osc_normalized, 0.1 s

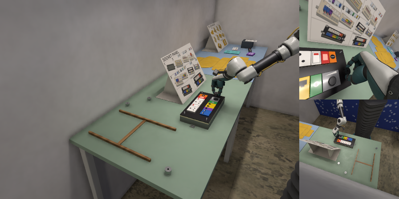R 248 -642 67, 0 0 -100, 25 -97 0, 9, tips 8 29 125, 20 62 126, 7 44 70, -10 40 63, -21 40 57. Base. Camera 667 354 599, -2 -87 -48, -100 5 -4

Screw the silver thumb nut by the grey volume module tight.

[0.000, 0.000, 0.000, 0.000, 0.000, 0.000, 1.00, 0.000, 0.000, 0.000, 0.000, 0.000, 0.000, 0.000, 0.000, 0.000, 0.000, 0.000, 0.000, 0.000, 0.000, 0.000, 0.000, 0.000, 0.000]
